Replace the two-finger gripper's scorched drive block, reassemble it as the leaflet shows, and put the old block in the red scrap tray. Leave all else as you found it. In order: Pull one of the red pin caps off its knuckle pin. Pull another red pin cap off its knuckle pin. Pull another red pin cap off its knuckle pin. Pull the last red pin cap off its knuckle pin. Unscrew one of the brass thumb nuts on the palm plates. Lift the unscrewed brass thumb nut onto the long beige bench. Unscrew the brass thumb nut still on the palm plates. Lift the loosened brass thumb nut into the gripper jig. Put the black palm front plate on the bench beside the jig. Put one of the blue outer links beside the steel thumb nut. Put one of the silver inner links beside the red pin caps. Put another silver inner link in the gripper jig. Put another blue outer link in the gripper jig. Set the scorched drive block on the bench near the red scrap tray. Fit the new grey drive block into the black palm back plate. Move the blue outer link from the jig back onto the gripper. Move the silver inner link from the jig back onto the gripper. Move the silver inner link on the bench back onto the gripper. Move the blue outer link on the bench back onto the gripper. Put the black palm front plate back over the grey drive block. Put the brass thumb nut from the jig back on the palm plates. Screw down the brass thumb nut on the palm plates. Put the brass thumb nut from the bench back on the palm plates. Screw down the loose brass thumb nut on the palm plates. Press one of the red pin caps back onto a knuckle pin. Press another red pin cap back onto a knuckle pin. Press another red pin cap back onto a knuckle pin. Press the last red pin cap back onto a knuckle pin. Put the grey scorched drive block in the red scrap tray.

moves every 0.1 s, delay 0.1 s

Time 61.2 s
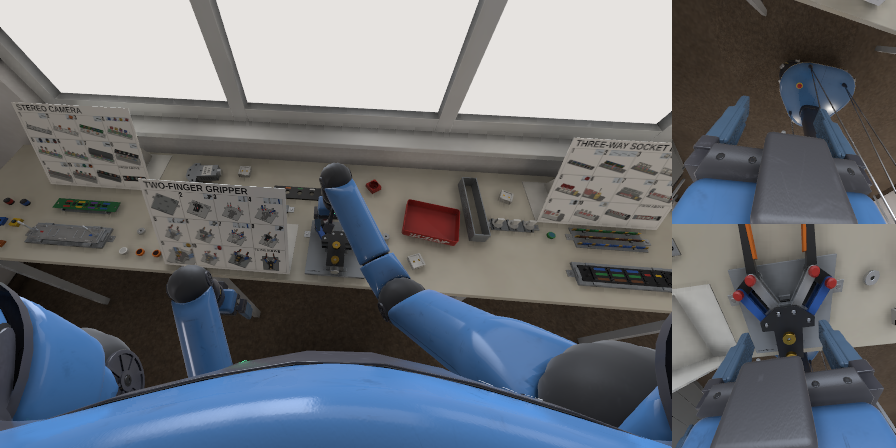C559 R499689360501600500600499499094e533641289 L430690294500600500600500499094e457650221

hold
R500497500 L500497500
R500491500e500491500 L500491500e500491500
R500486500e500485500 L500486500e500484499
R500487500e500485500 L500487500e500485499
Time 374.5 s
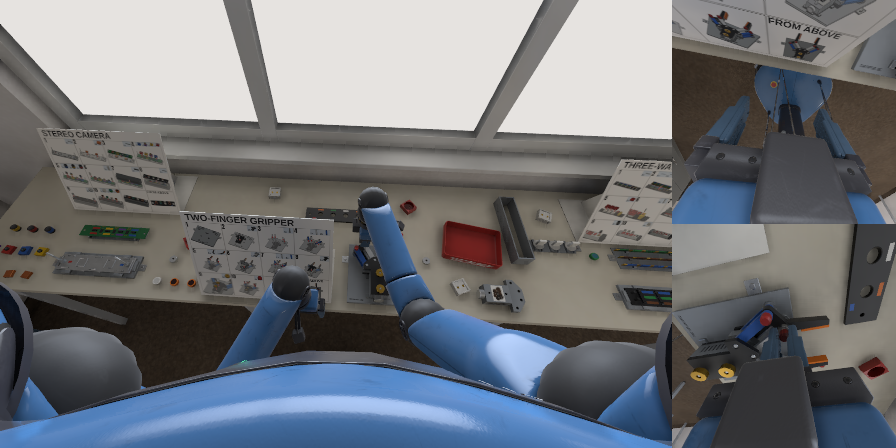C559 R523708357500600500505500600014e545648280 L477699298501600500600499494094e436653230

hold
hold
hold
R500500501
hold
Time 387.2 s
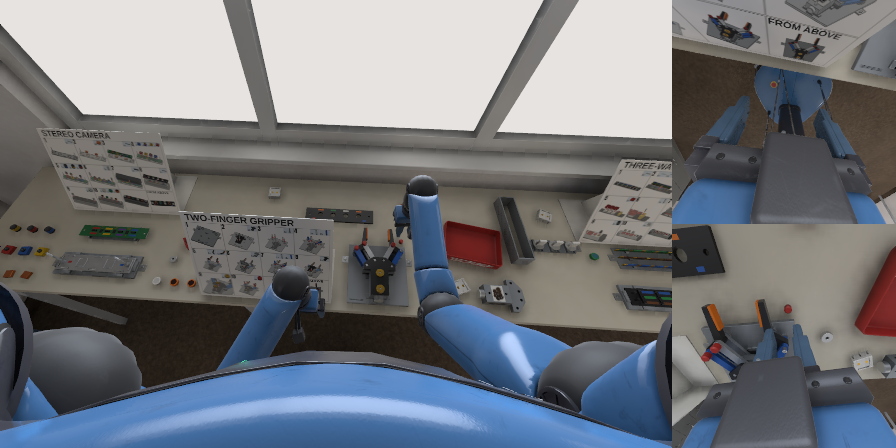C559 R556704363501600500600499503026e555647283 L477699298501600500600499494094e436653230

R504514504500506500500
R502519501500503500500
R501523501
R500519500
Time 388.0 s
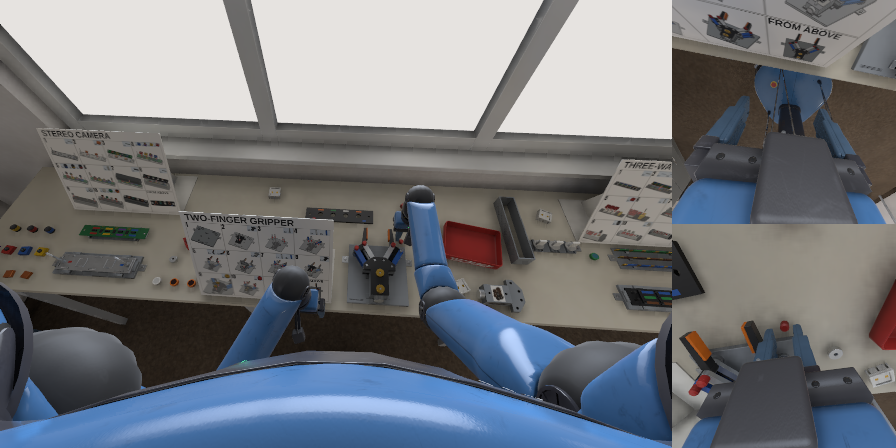C559 R557716365501600500600499495026e555646286 L477699298501600500600499494094e436653230

R500500500
hold
hold
R501505500
R501510500
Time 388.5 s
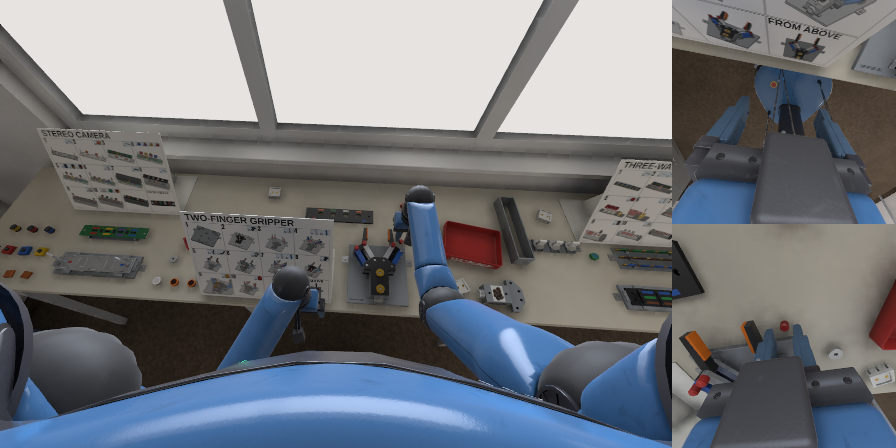C559 R557716365501600501600499495026e555646286 L477699298501600500600499494094e436653230

R501512500
R501512500
R501510500
R500508500
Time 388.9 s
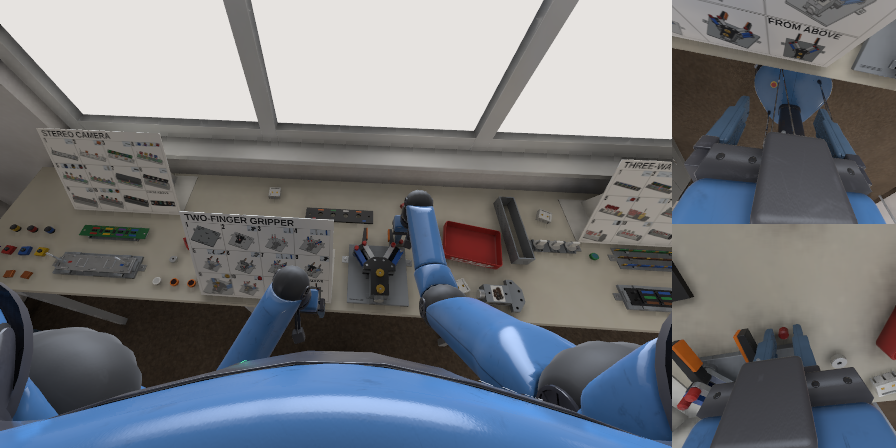C559 R558722365501600500600499495026e555645287 L477699298501600500600499494094e436653230

hold
hold
R500500499500500500483
R500500499
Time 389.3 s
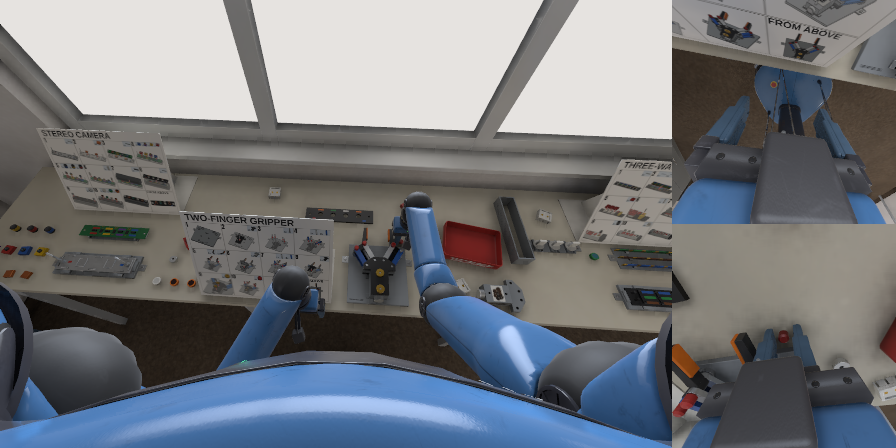C559 R558723365501600500600499495026e556645288 L477699298501600500600499494094e436653230

hold
hold
hold
hold
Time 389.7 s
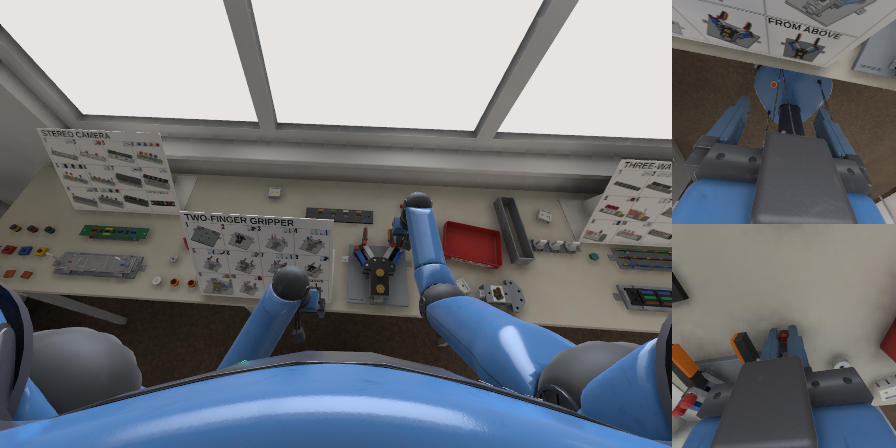C559 R558723365501600500600499495014e556645288 L477699298501600500600499494094e436653230

hold
R500499500500500500494
hold
R500500500500500500504
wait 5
R500492501
R499482501
R499473500
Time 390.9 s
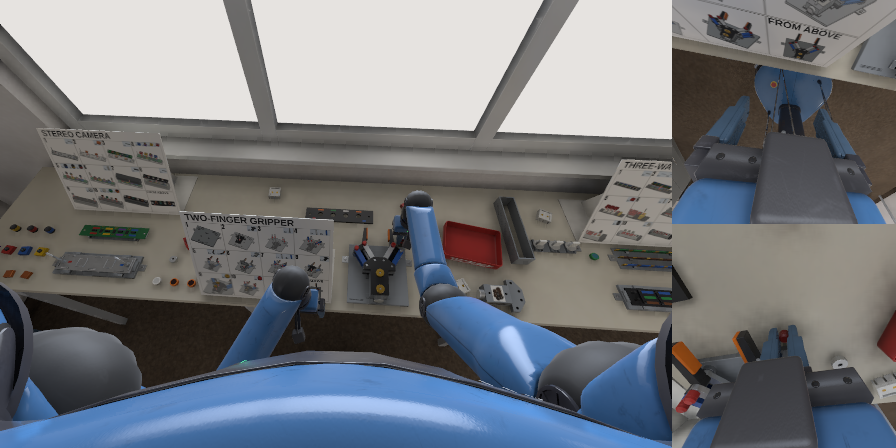C559 R558721365501600501600499495014e555645288 L477699298501600500600499494094e436653230

R500468499
R500470499
R501476499499499500500
R500482496499495500500
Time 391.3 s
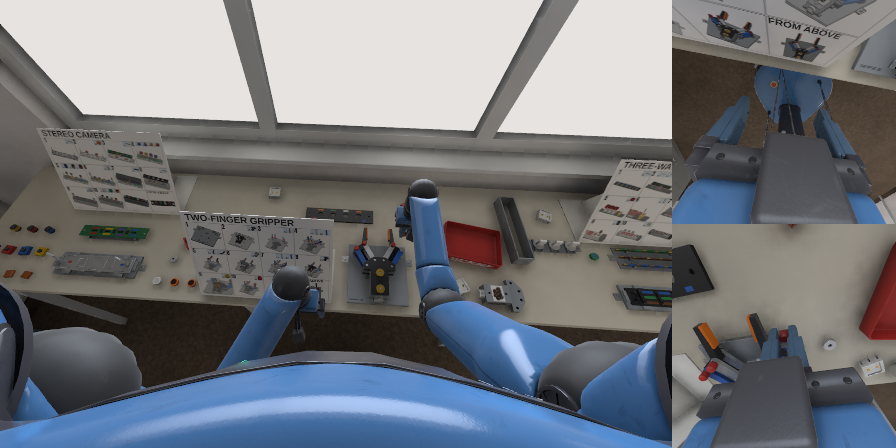C559 R557708365501600501600499496014e555646285 L477699298501600500600499494094e436653230

R498486492500492500500
R496491486500489500500
R494494482500487500500
R493497478500484500500
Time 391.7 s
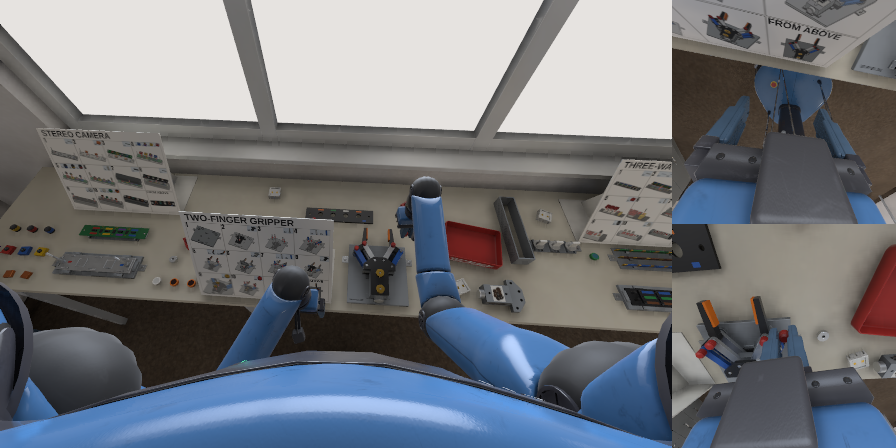C559 R557702360501600501600499509014e555648282 L477699298501600500600499494094e436653229

R494500478499483500500
R495505481499486500500
R496509485500489500500
R497510491500492500500
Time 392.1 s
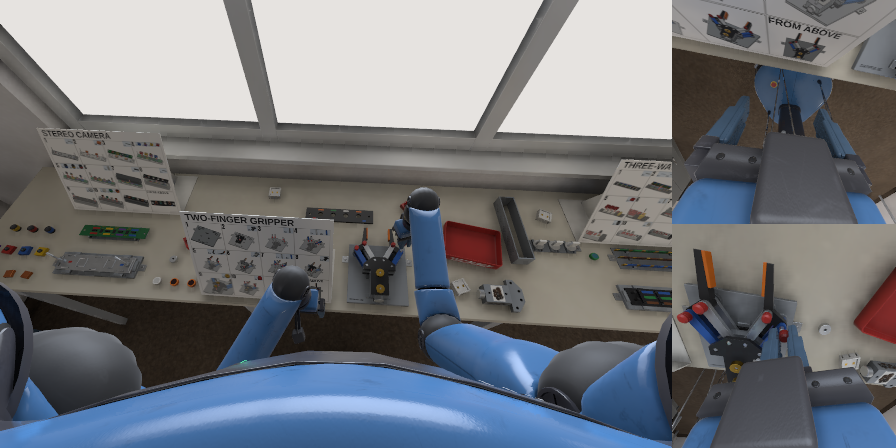C559 R554703352501600500595499532014e554651273 L477699298501600500600499494094e436653230

R498509495500495500500
R499506498
hold
hold
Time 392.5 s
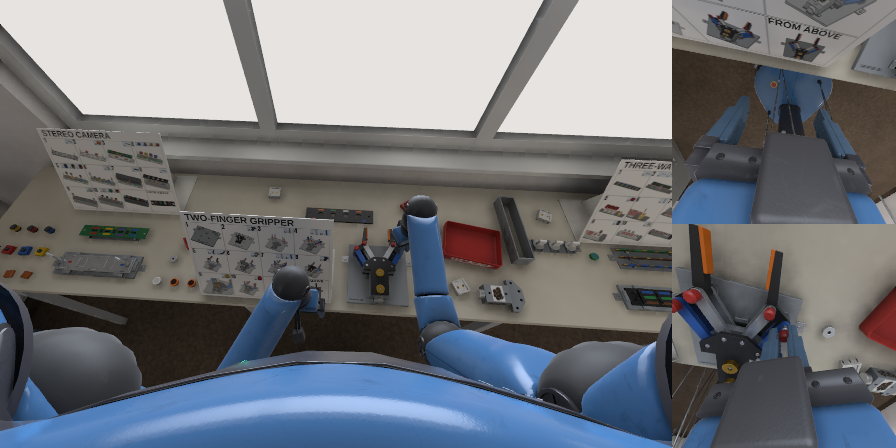C559 R553707350501600500593499538014e554652270 L477699298501600500600499494094e436653230

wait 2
R501500500
R501502501
R500503501
R500504501
R501504500
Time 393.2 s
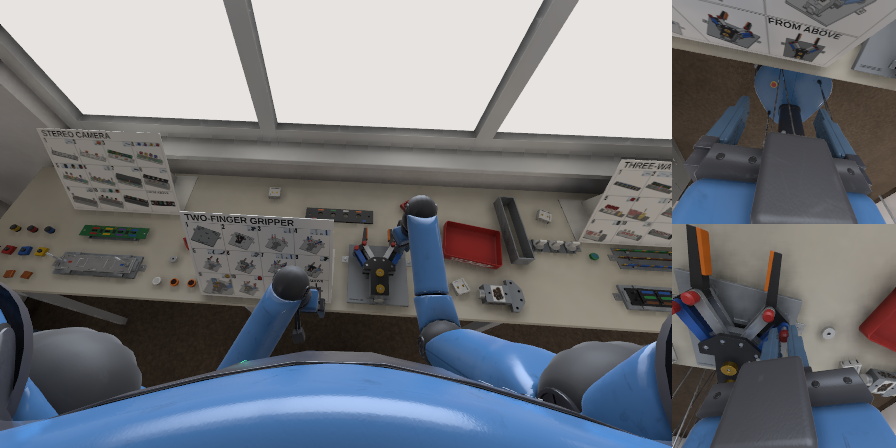C559 R554707350501600500593499538014e554652270 L477699298501600500600499494094e436653230

R501504500
R500505500
R500505500
R501504500
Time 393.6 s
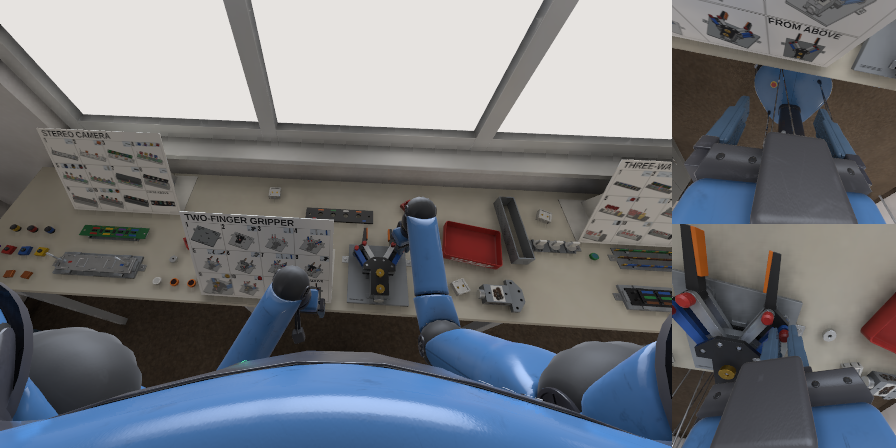C559 R554709350501600500593499538014e554652271 L477699298501600500600499494094e436653230

hold
hold
R500500500500500500500
hold
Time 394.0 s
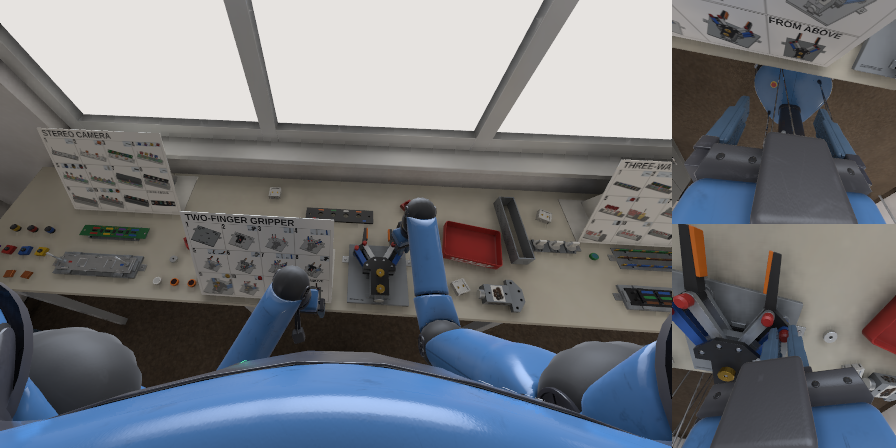C559 R554710351500600501593499538014e555652271 L478699298501600500600499494094e437653230

hold
hold
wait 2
R500500500
hold
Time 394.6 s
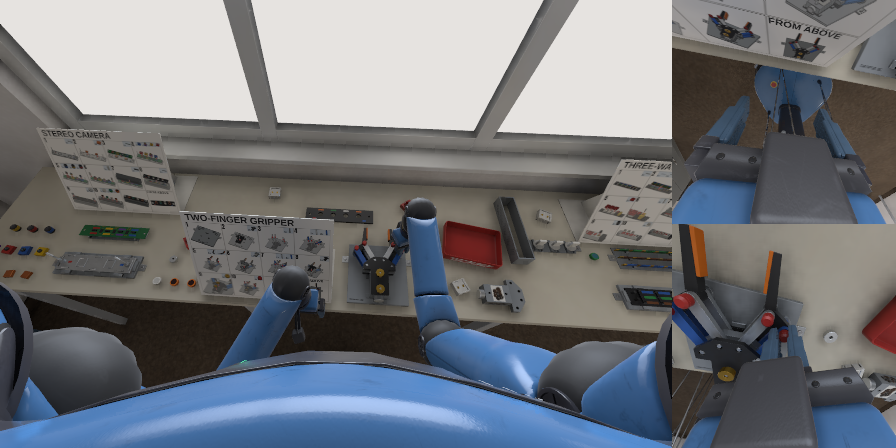C559 R554710350500600501593499538014e554652271 L477699298501600500600499494094e436653230

R500500500500500500514
R500500500500500500512
R501501501
R501501501500500499500
hold
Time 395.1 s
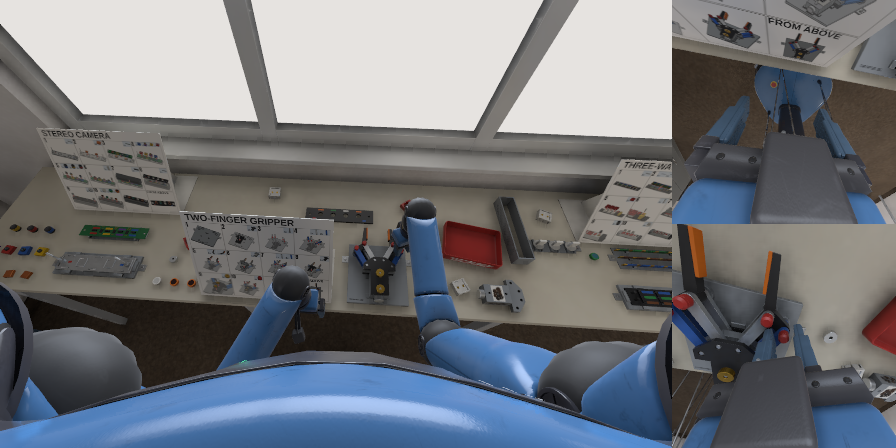C559 R554710351501600500593499538026e554651271 L477699298501600500600499494094e436653230

hold
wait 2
R500491500500500500540
R502482499500502500540
R509481496500506500540
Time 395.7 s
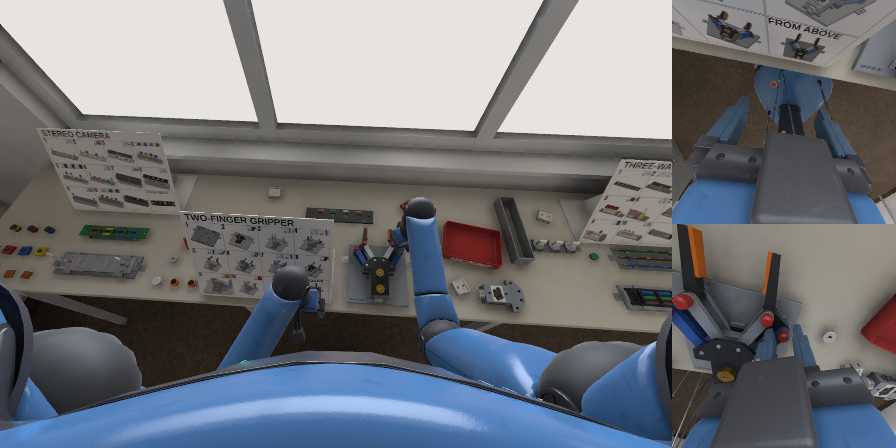C559 R554709351501600500593499538026e554651271 L477699298501600500600499494094e436653230

R517485491500510500540
R528491485500517500540
R537497480500524500527
R543499479500531500500
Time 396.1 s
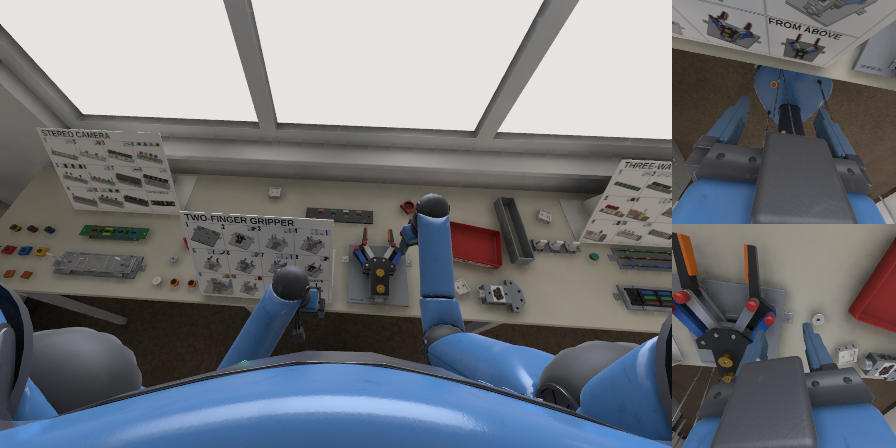C559 R562702347501600501598499522059e556652267 L477699298501600500600499494094e436653230

R546499479499536500500
R547500481499539500500
R546501482500541500500
R548500481500542499500
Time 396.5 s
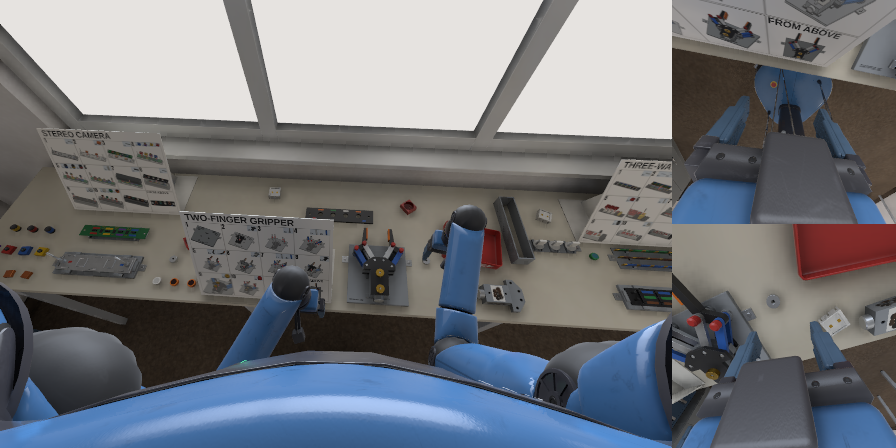C559 R581702338500600500595499469072e559653262 L477699298501600500600499494094e436653230

R550499478500543499500
R552499478500542499500
R552499480500540500500
R550499482499537500500
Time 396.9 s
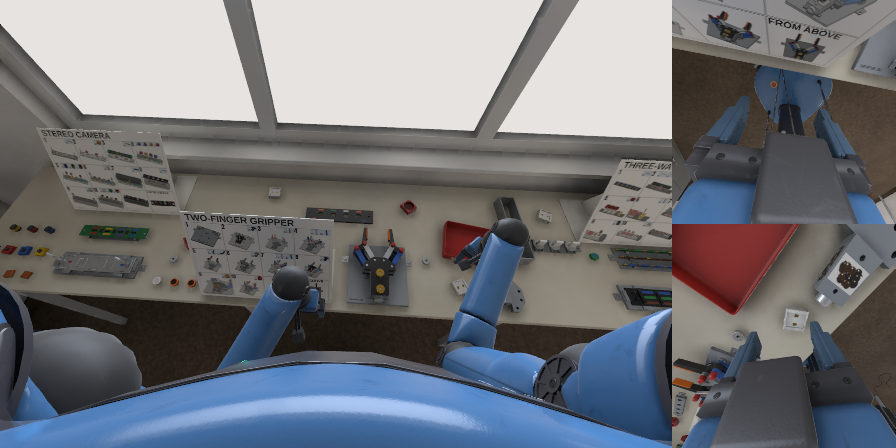C559 R603702329500600500557499418072e563653261 L477699298501600500600499494094e436653230

R547500482499533499500
R541502484500526499500
R533506486500520499500
R522512489500513499500
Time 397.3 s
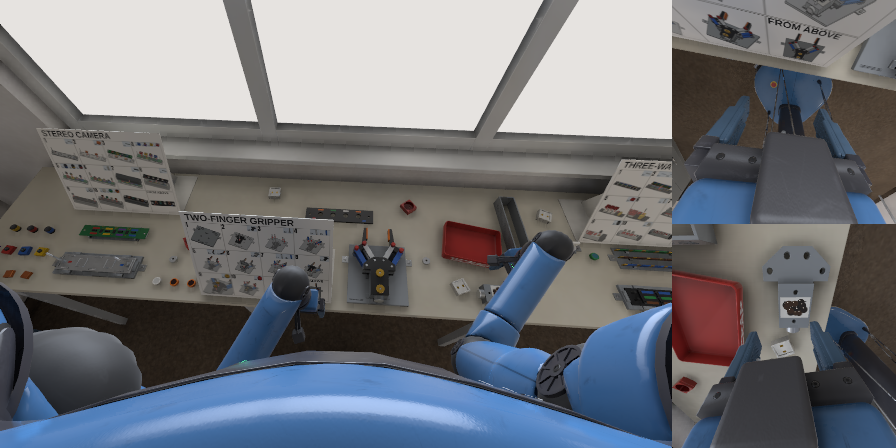C559 R623702321500600499510499400072e570652263 L477699298501600500600499494094e436653230

R512515493500508500500
R506514496
R502511498
R499506499
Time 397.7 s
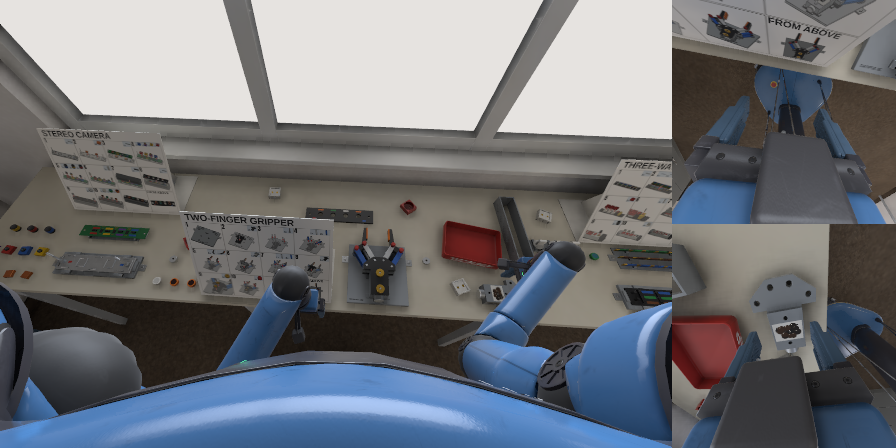C559 R630708318499600499495499400072e573651264 L477699298501600500600499494094e436653230

R499502500
hold
hold
hold
R498507499
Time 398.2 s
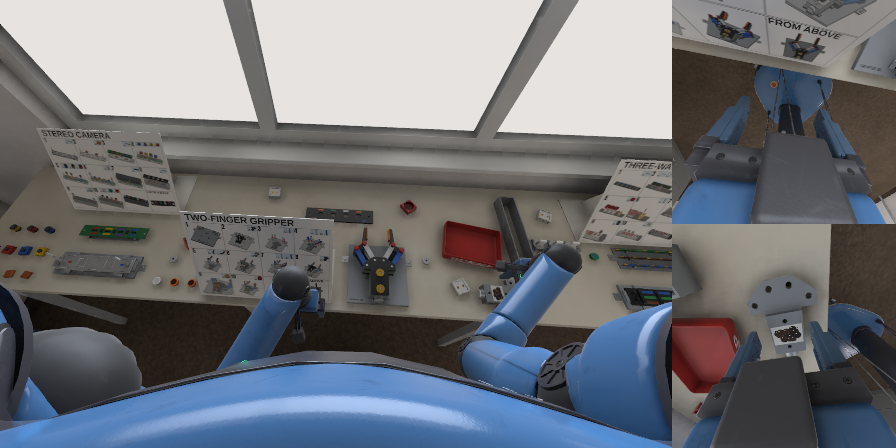C559 R630710318500600499495499400072e573651263 L477699298501600500600499494094e436653230

R497514499
R497517499
R499517499
R499515499
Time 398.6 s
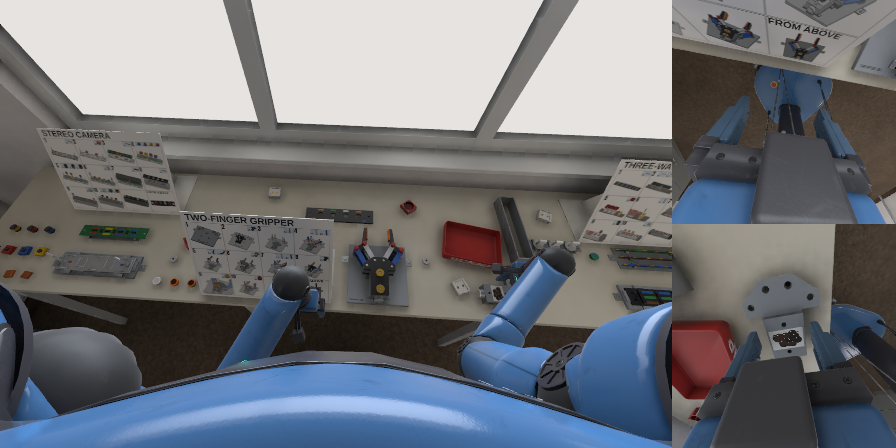C559 R629715317500600499496499400072e572652263 L477699298501600500600499494094e436653230

R500511499
R500506499
R500502500
hold
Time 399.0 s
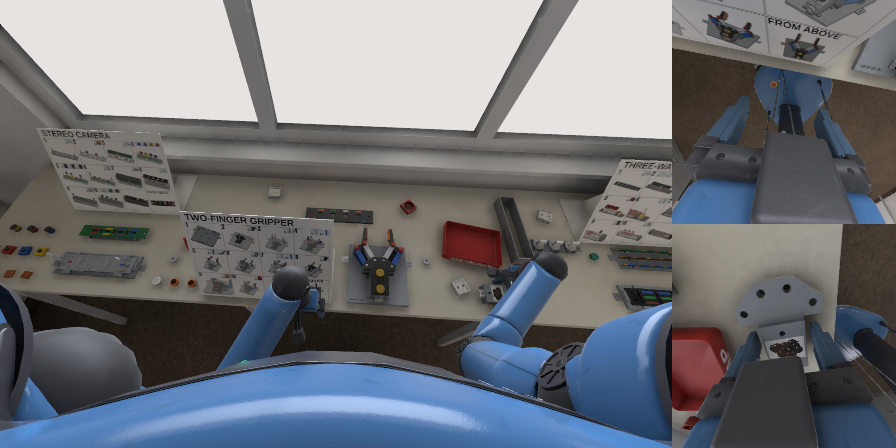C559 R629720317500600499496499400072e572652263 L477699298501600500600499494094e436653230

R500500500500500499474
hold
hold
hold
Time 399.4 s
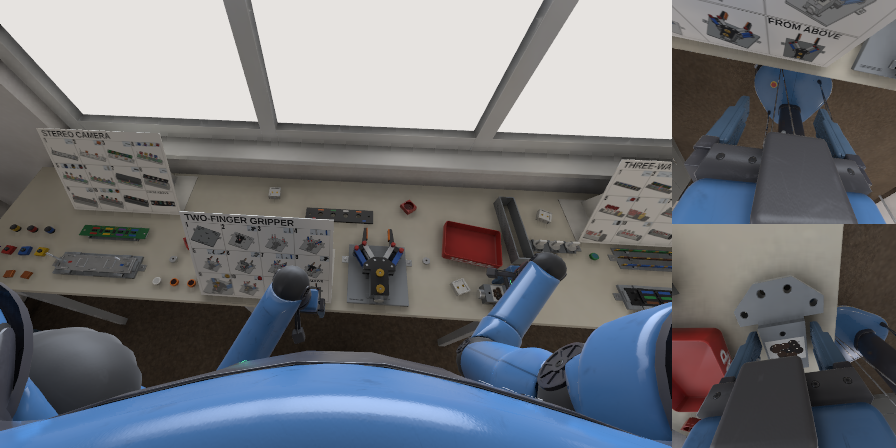C559 R629720317501600499496499400065e572652263 L477699298501600500600499494094e436653230

hold
hold
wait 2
R500491500
R499481500
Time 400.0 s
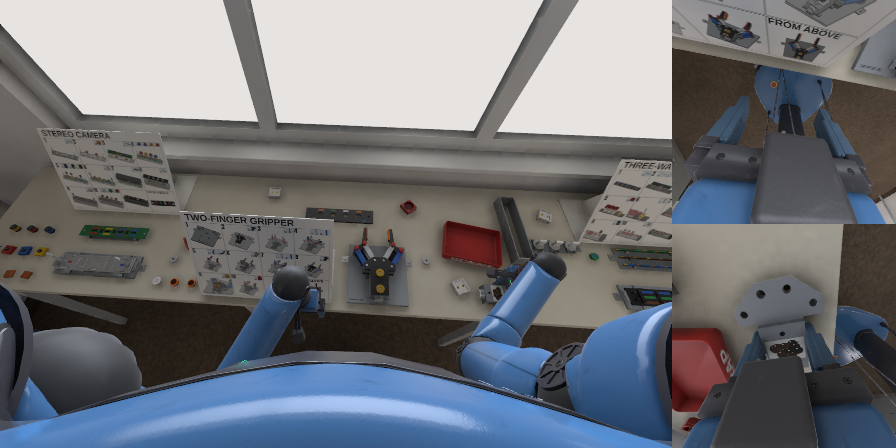C559 R629720317500600499496499400056e572652263 L477699298501600500600499494094e436653230

R499470500
R499463500
R501465501500501500500
R501472503
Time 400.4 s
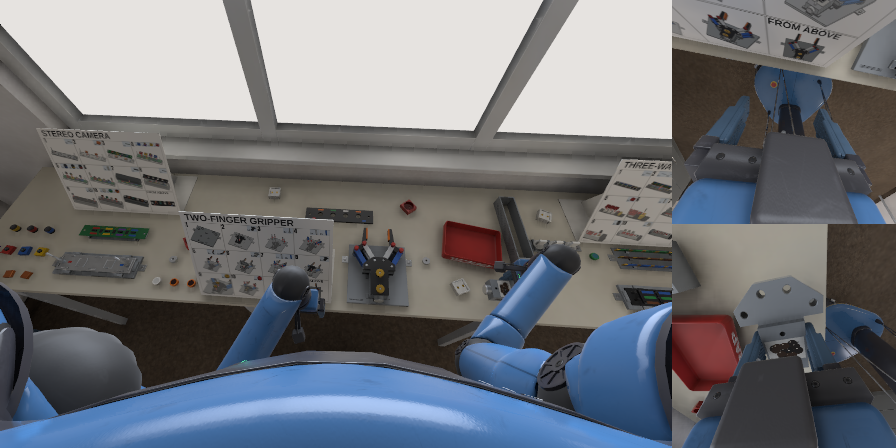C559 R629707317501600499495500400056e571652262 L477699298501600500600499494094e436653230

R499480509499501501500
R497486517499502500500
R493492528500503500500
R488496536501504500500
